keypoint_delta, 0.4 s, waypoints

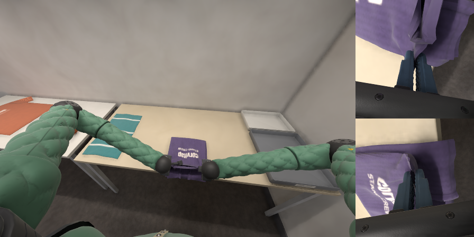R 167 752 360, 5 90 44, -11 44 -89, 5. L -62 752 390, 6 90 44, -12 45 -89, 6. Base. Camera 822, 0 66 75, 100 0 0

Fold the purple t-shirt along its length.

R499515494500501499501498507 L498515493500502499501497507 B500500500
